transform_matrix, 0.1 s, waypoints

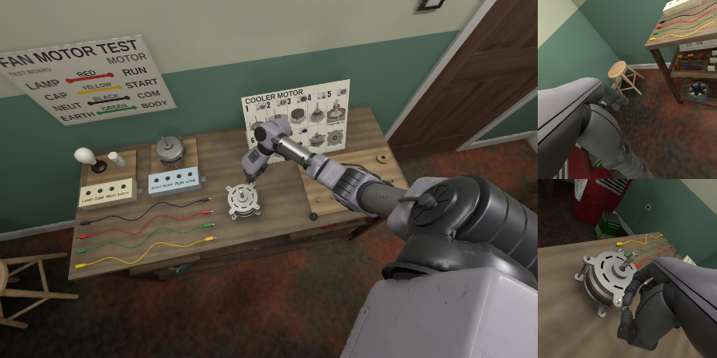R 455 -365 101, 0 0 -100, 36 93 0, 0, tips 15 35 109, 21 54 110, 5 44 66, -12 41 59, -27 39 54. L 265 414 198, 0 0 -100, -99 -14 0, 96, tips 15 12 123, 26 -105 124, 5 -106 125, -16 -106 122, -40 -102 103. Base. Head -57 65. Camera 193 -51 953, 23 -35 -91, -84 -54 0
right matrix: -0.931 0.364 0.000 0.455 0.364 0.931 0.002 -0.365 0.000 0.002 -1.000 0.101; gripper: 0.000; thumb: 0.015 0.035 0.109; index: 0.021 0.054 0.110; middle: 0.005 0.044 0.066; ring: -0.012 0.041 0.059; little: -0.027 0.039 0.054
left matrix: 0.140 -0.990 -0.003 0.265 -0.990 -0.140 0.003 0.414 -0.003 0.002 -1.000 0.198; gripper: 0.096; thumb: 0.015 0.012 0.123; index: 0.026 -0.105 0.124; middle: 0.005 -0.106 0.125; ring: -0.016 -0.106 0.122; little: -0.040 -0.102 0.103
base: 0.000 0.000 0.000
head: -0.995 1.134

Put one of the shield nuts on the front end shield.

right matrix: -0.946 0.325 0.001 0.507 0.325 0.946 0.002 -0.303 0.000 0.002 -1.000 0.107; gripper: 0.001; thumb: 0.016 0.038 0.107; index: 0.021 0.050 0.108
left matrix: 0.135 -0.991 0.000 0.265 -0.991 -0.135 -0.006 0.414 0.006 0.001 -1.000 0.198
